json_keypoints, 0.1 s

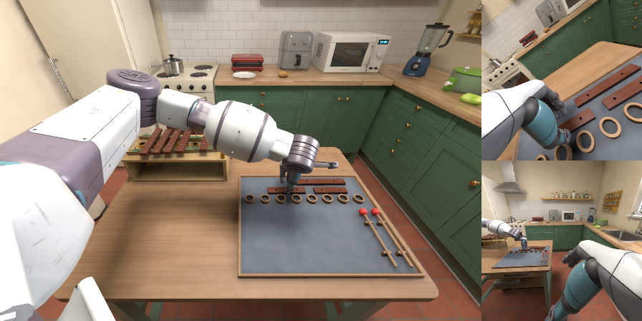R 401 -551 1152, -7 55 -83, 92 36 15, 119, tips 21 -13 152, 30 130 154, 6 130 155. L 728 263 847, 0 0 -100, -76 -65 0, 31, tips 21 -32 154, 34 -84 155, 9 -84 155. Base. Head 40 38. Camera 212 56 1370, 60 51 -61, 65 -76 0
{"right": {"points": [410.1, -617.2, 1251.7, 337.1, -575.7, 1141.4, 465.3, -526.4, 1162.7], "thumb": [21.3, -13.5, 151.9], "index": [29.9, 129.6, 153.6], "middle": [5.8, 130.3, 154.5]}, "left": {"points": [728.3, 262.9, 967.3, 708.4, 246.1, 847.4, 747.1, 279.4, 847.2], "thumb": [21.2, -32.4, 153.5], "index": [33.8, -83.7, 154.8], "middle": [9.3, -84.2, 154.5]}, "base": [0.0, 0.0, 0.000], "head": [0.705, 0.662]}

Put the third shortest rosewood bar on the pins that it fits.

{"right": {"points": [410.1, -617.3, 1251.8, 337.0, -575.7, 1141.4, 465.2, -526.4, 1162.7], "thumb": [21.3, -13.4, 152.0], "index": [30.0, 129.5, 153.6], "middle": [5.7, 130.2, 154.5]}, "left": {"points": [727.8, 261.2, 958.3, 707.9, 244.3, 838.5, 746.6, 277.7, 838.2], "thumb": [21.1, -32.5, 153.5], "index": [33.8, -83.4, 154.8], "middle": [9.3, -84.3, 154.6]}, "base": [0.0, -0.1, 0.000]}
